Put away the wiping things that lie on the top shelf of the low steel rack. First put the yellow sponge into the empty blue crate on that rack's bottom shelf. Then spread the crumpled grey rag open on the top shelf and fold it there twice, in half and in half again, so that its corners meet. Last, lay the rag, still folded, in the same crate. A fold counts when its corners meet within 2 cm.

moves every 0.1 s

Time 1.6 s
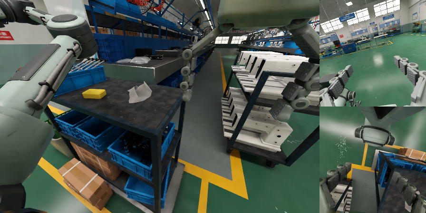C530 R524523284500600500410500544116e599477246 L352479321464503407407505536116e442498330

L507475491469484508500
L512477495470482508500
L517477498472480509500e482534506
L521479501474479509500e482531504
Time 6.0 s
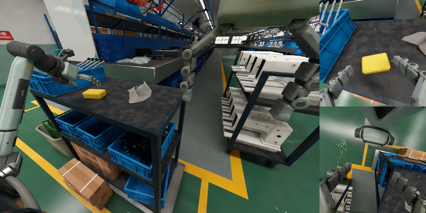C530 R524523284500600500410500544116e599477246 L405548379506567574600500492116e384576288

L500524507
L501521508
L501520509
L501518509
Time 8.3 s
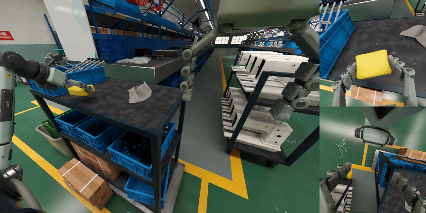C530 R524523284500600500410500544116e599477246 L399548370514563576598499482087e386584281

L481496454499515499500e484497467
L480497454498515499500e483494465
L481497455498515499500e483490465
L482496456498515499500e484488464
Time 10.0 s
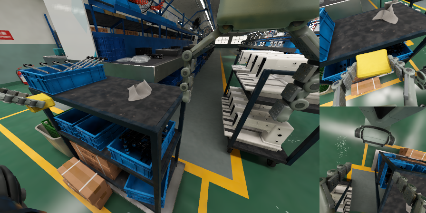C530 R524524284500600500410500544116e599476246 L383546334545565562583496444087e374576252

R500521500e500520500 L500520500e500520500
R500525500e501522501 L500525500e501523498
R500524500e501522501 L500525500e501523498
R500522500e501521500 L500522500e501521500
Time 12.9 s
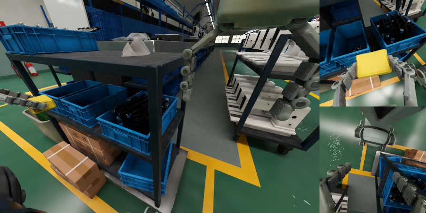C530 R524523284500600500410500544116e599477246 L385549333544568559582496443087e373576250

L512536494493504508500e497492468
L515544492490506510500e499493471
L517548492489506511500e501497480
L517550492489506511500e501499485
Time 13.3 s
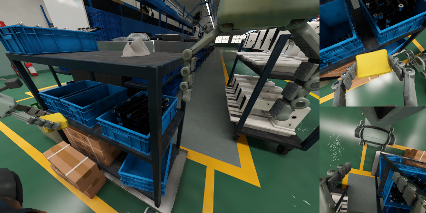C530 R524523284500600500410500544116e599477246 L392569330536582544577500436087e373573238

L517550492489506511500
L517549491489506511500
L517548491489506511500e501501498
L518548493490506510500
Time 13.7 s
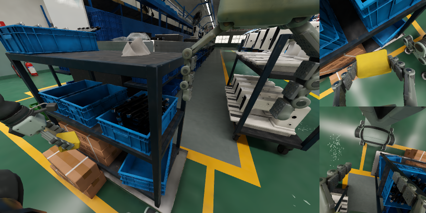C530 R524523284500600500410500544116e599477246 L399591326525593527571502429087e373573235

L522547495494505507500
L526544495497505503500
L530541498502504498500
L535538501507503494500
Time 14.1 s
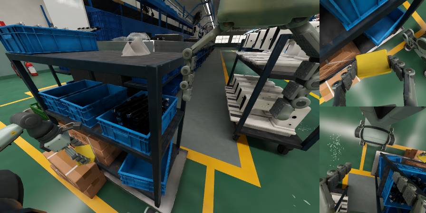C530 R524523284500600500410500544116e599477246 L412611325524594524566502424087e375575232

L538535502510503491500
L540533503512503488500
L541533505513503487500
L540533505513503487500
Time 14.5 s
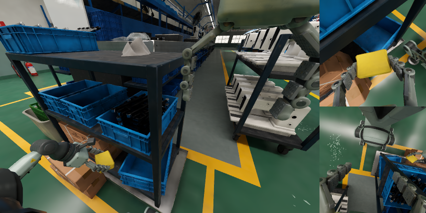C530 R524523284500600500410500544116e599477246 L430626326541583537562505422087e385586222

L540533505513502487500
L540533504513502487500
L539533505513503488500
L539533506513503488500
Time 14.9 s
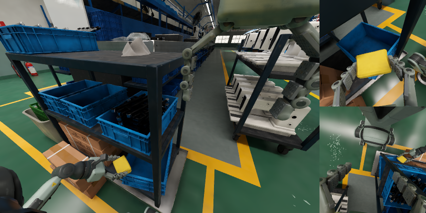C530 R524523284500600500410500544116e599477246 L448641328557566549559509420087e400595214

L537532510512502488500e524516500
L533529516510501489500
L528524524507501491500
L523520531505501492500
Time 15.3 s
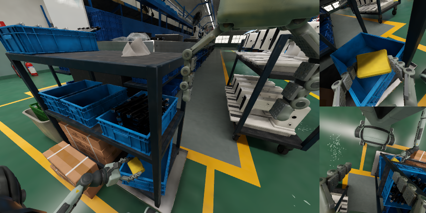C530 R524523284500600500410500544116e599477246 L463654336568549555559510420087e410604218

L520517534504501492500
L519517535503500493500
L516518533501498496500
L513519530498495499500e518512526
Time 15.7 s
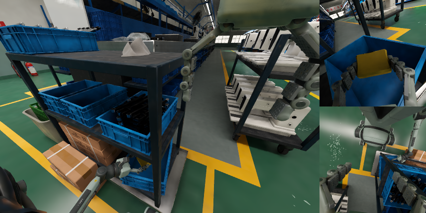C530 R524523284500600500410500544116e599477246 L471662351571541557560507420087e418612233

L510520528496494502500e517510524
L508520527495493503500
L507521528495492503500
L508521527494492503500
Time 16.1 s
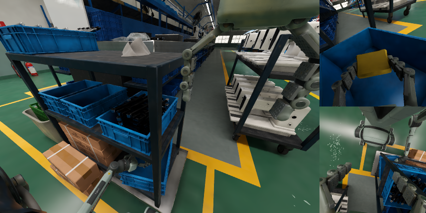C530 R524523284500600500410500544116e599477246 L475671363563547561568504427087e425616244

L508521527494492504500
L508521526495492504500
L509521526495493503500
L509521526494493503500
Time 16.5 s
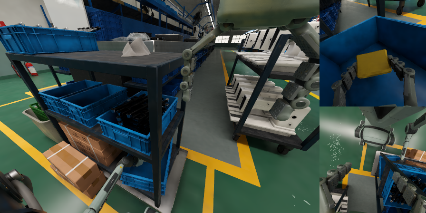C530 R524523284500600500410500544116e599477246 L480681375554555563575502434087e433618256

L508521527494492503500e526501528
L509521526494493503500e528499529
L508521526495493504500
L508520526495493504500
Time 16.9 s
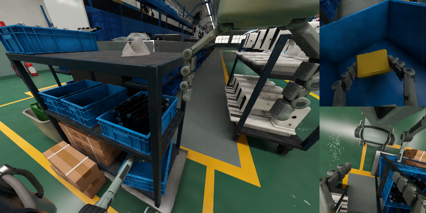C530 R524523284500600500410500544116e599477246 L484690387545563564582500443087e444617270

L507518522495493503500
L506514517496495502500
L503508509
L500502502499499501500
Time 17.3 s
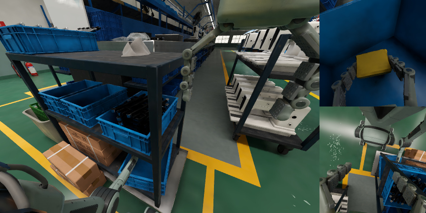C530 R524523284500600500410500544116e599477246 L486695394539567563585500447087e450614281

hold
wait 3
L500500500500500500521
hold
hold
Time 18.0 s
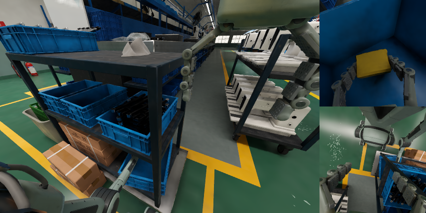C530 R524523284500600500410500544116e599477246 L486695393539567563585500448088e450614280

hold
hold
hold
hold
hold
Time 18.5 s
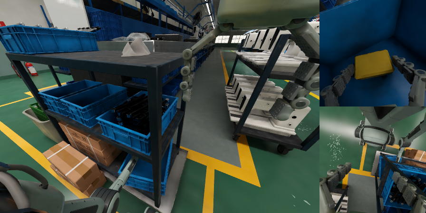C530 R524523284500600500410500544116e599477246 L486695393539567563585500448108e450614280

L498496496501502500500
L495489489503506499500
L492481480505510499500
L490475474507514499500
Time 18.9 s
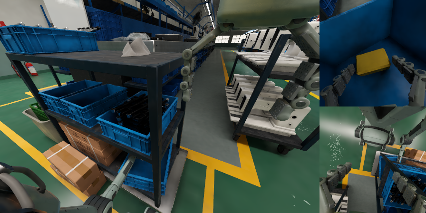C530 R524523284500600500410500544116e599477246 L484690388545564562581502441108e444616273

L489471471508516499500e466503469
L489470470508517498500e467500472
L489471470508516498500e467498474
L488472469507514498500e469496474
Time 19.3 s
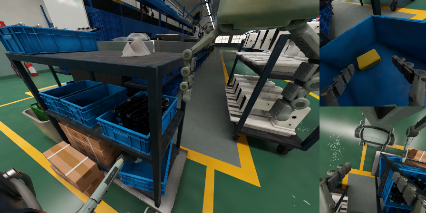C530 R524523284500600500410500544116e599477246 L478678375560556557564509424108e429617260

L486473465505511498500e473495470
L485475461503506498500
L484476458502503498500
L484477457
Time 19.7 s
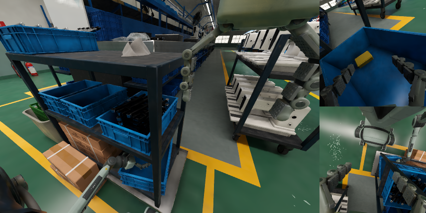C530 R524523284500600500410500544116e599477246 L472666358566552554557512418108e418614244

L484478456e484487455
L483479456501501499500e488485454
L483478457501500498500
L482477458
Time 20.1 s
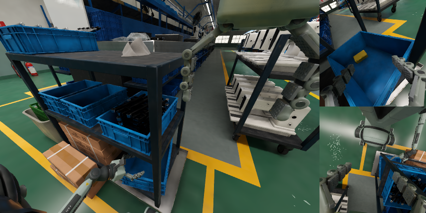C530 R524523284500600500410500544116e599477246 L464656339567551554557512418108e411607223

L477474465498499500496
L470471475494496502500
L465468484491494504491e480477482
L462467491490493505500
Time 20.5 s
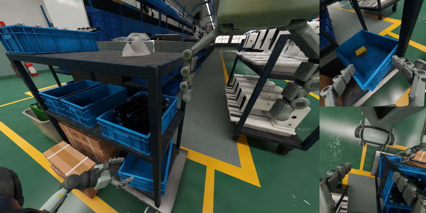C530 R524523284500600500410500544116e599477246 L451643327562558553561508421108e403596210

L461467495489493505487
L460467496488492505500
L460467496488492506495
L460467496489492506500e484488506
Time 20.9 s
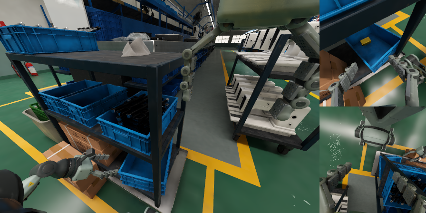C530 R524523284500600500410500544116e599477246 L434628324550572548570500428090e392586210

L461467496489492506495e490495509
L461467497488491506500e490499514
L462465498489491505494e489499519
L465461499491491503500e483492520
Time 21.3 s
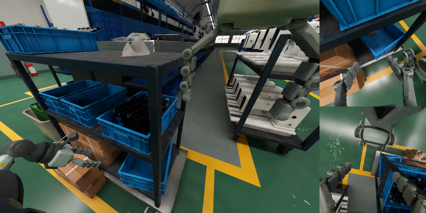C530 R524523284500600500410500544116e599477246 L419615323539582542578495437083e388584215

L472457501492492500493e479487520
L480453504495492496500e481488521
L487450507498491493494
L493449508500491491500
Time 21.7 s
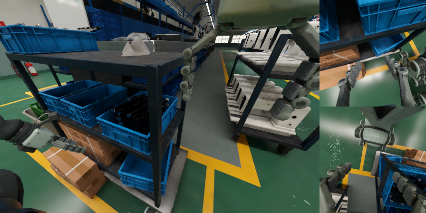C530 R524523284500600500410500544116e599477246 L407593324537584539585486450068e380579224

L497449509501492490494
L498448510501492490500
L498448509501492490494
L497448509501492489500
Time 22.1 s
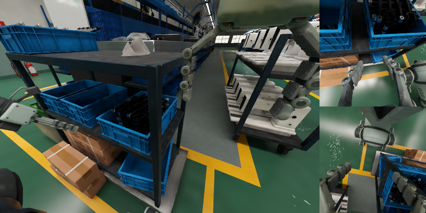C530 R524523284500600500410500544116e599477246 L406570327544578545588473460057e375576234

L497449509501492489495
L498451509501492490500
L499457508502493491500e492486517
L499469505502495494500
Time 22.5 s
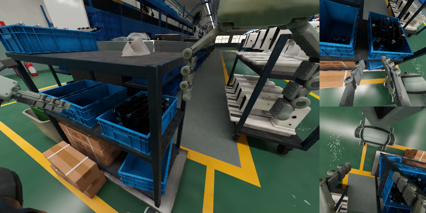C530 R524523284500600500410500544116e599477246 L405549331549570551587461470052e370570244

L499481503501497496500
hold
L499498501500500499497
hold
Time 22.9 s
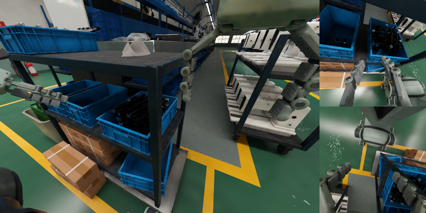C530 R524523284500600500410500544116e599477246 L405544332550568553586458472052e369568246

L500500500
hold
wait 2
R500499500 L500499500
R500496500e500496500 L500496500e500496500
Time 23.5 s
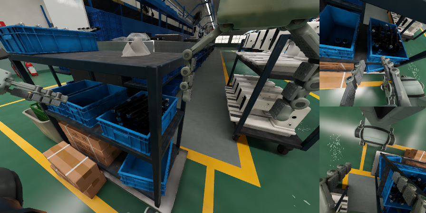C530 R524523284500600500410500544116e599477246 L405544332551568553586458472049e369568246

R500492500e500492500 L500491500e500491500
R500487500e500487500 L500487500e500487499
R500483500e500483500 L500484500e500483499
R500480500e500480500 L500480500e500480500
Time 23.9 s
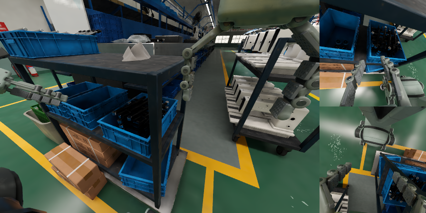C530 R524523284500600500410500544116e599477246 L405544332551568553586458472049e369568246

R500477500e499479500 L500476500e499478502
R500476500e499479500 L500475500e499478503
R500477500e499479500 L500478500e500479502
R500479500e500479500 L500480500e500480500
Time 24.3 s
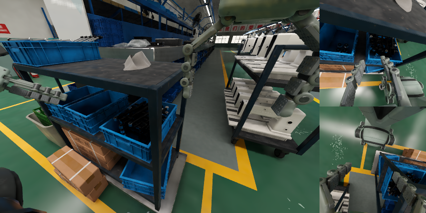C530 R524521284500600500410500544116e598477246 L405542332551568553586458472049e369567247

R500480500e500480500 L500480500e500480499
R500480500e500480500 L500480500e500480500
R500480500e500480500 L500479500e500480500
R500481500e500480500 L500480500e500480499
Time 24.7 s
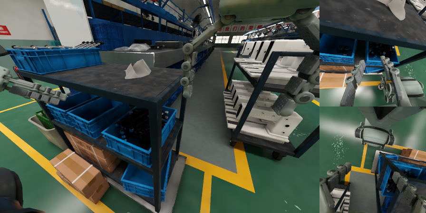C530 R524521284500600500410500544116e598477246 L405542332551568553586458472049e369567247

R500480500e500480500 L500480500e500480500
R500480500e500480500 L500481500e500481500
R500480500e500480500 L500480500e500480500
R500481500e500480500 L500480500e500480499
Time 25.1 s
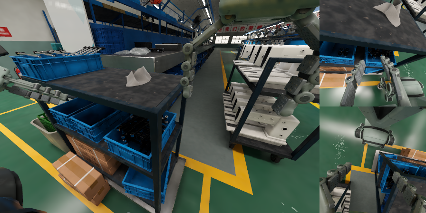C530 R524521284500600500410500544116e598477246 L405542332551568553586458472049e369567247

R500480500e500480500 L500479500e500480500
R500480500e500481500 L500481500e500481500
R500482500e500482500 L500482500e500482499
R500483500e500482500 L500483500e501483499
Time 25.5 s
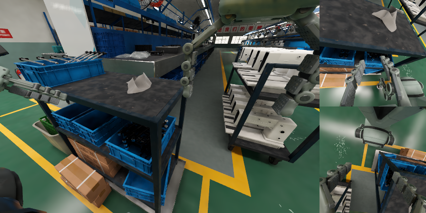C530 R524521284500600500410500544116e598477246 L405542332551568553586457472049e369567247

R500481500e500481500 L500481500e501482500
R500480500e500480500 L500481500e500481500
R500481500e500481500 L500481500e500481499
R500481500e500481500 L500480500e500481500
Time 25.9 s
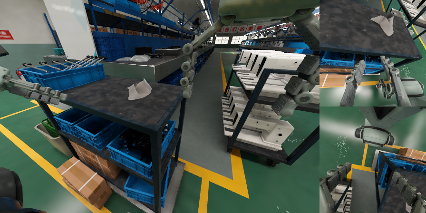C530 R524521284500600500410500544116e598477246 L405542332551568553586458472049e369567247

R500481500e500481500 L500480500e500480500
R500481500e500481500 L500481500e500481499
R500481500e500481500 L500481500e500481500
R500481500e500481500 L501481500e500481500
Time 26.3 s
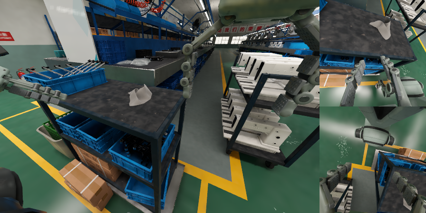C530 R524521284500600500410500544116e598477246 L405542332551568553586458472049e369567247

R500482500e501481500 L501483500e501482499
R500486500e501482501 L500487500e502484496
R500491500e501487501 L499491500e502489496
R500496500e501494500 L500496500
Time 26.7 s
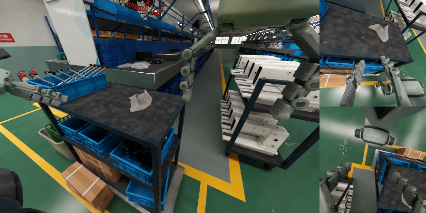C530 R524523284500600500410500544116e599477246 L405544332551568553586458472049e369568246

hold
hold
hold
hold
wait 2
